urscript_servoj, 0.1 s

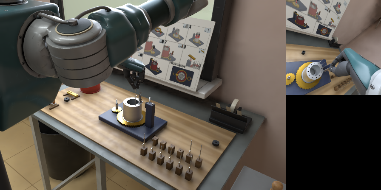R joints 104 15 -123 112 -114 96 -32, 492 -53 201, 9 -10 -99, 65 -75 14, 0, tips 15 40 124, 17 52 126, 7 45 63, -10 43 56, -22 42 51. Torso joints 810. Base. Camera -275 -455 636, 79 38 -48, 45 -89 4
servoj([1.8094, 0.2622, -2.1425, 1.9606, -1.9910, 1.6703, -0.5584])
rq_move(255)
set_thumb([0.015, 0.040, 0.124])
set_index([0.017, 0.052, 0.126])
set_middle([0.007, 0.045, 0.063])
set_ring([-0.010, 0.043, 0.056])
set_little([-0.022, 0.042, 0.051])
set_torso([0.810])
set_base([0.000, 0.000, 0.0000])

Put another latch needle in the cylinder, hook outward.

servoj([1.8031, 0.2593, -2.1462, 1.9571, -1.9964, 1.6680, -0.5550])
set_thumb([0.018, 0.053, 0.120])
set_index([0.019, 0.039, 0.121])
set_ring([-0.011, 0.043, 0.056])
set_little([-0.021, 0.041, 0.051])
